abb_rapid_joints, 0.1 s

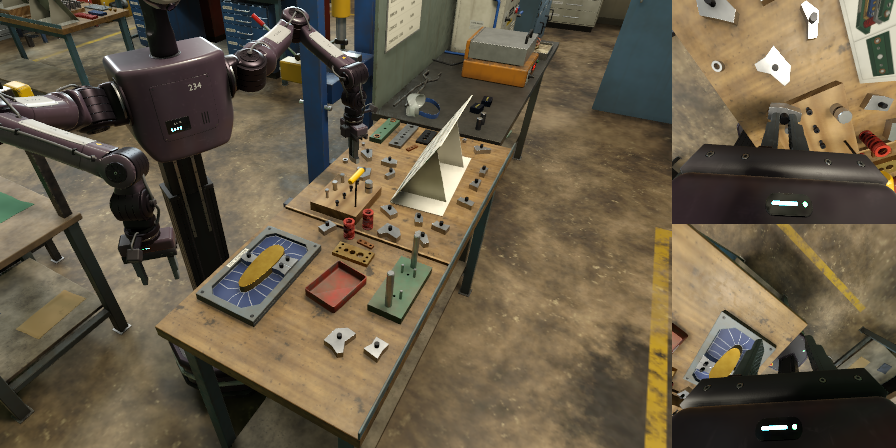R joints 124 45 -130 106 -69 18 -13, 476 -241 1082, 0 1 -100, -36 -93 -1, 59. L joints 71 127 -94 119 -68 1 -13, 175 539 995, 0 0 -100, 100 -8 0, 12. Torso joints 836. Base. Camera 1315 -316 1826, -64 43 -63, 57 82 -2
T_ROB_R: MoveAbsJ [123.7,44.9,-129.5,106.0,-69.4,18.4,-12.8], vmax, fine, tool0;
T_ROB_R: g_MoveTo 59.3;
T_ROB_L: MoveAbsJ [71.0,126.7,-94.1,118.7,-67.5,0.6,-12.7], vmax, fine, tool0;
T_ROB_L: g_MoveTo 12.2;
Set_torso [835.8];
Set_base [0.0,0.0,0.0];

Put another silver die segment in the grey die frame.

T_ROB_R: MoveAbsJ [124.0,44.9,-129.4,106.0,-69.7,18.7,-12.8], vmax, fine, tool0;
T_ROB_L: MoveAbsJ [71.4,124.8,-92.7,126.6,-69.1,-1.9,-0.8], vmax, fine, tool0;
T_ROB_L: g_MoveTo 0.3;
Set_torso [833.0];
Set_base [0.0,0.1,0.0];
